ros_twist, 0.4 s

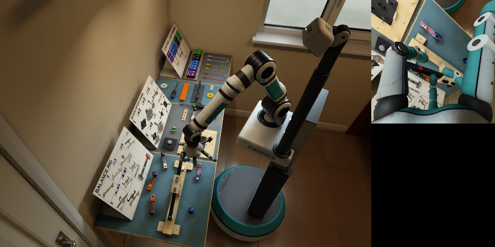R 326 386 227, 0 -12 -99, -4 99 -12, 43, tips 0 -29 133, 110 -35 132, 17 24 132, -17 24 133, -112 -36 131. Base. Camera -18 1058 1378, 33 -56 -76, -86 -52 1

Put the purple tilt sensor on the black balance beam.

twist: {linear: {x: -0.002, y: -0.057, z: -0.013}, angular: {x: 0.10, y: -0.03, z: -0.69}}
gripper: {position: 0.042}
thumb: {thumb_x: 0.000, thumb_y: 0.000, thumb_z: 0.000}
index: {index_x: 0.000, index_y: 0.000, index_z: 0.000}
middle: {middle_x: 0.000, middle_y: 0.000, middle_z: 0.000}
ring: {ring_x: 0.000, ring_y: 0.000, ring_z: 0.000}
little: {little_x: 0.000, little_y: 0.000, little_z: 0.000}
cmd_vel: {linear: {x: 0.000, y: 0.000}, angular: {z: 0.000}}
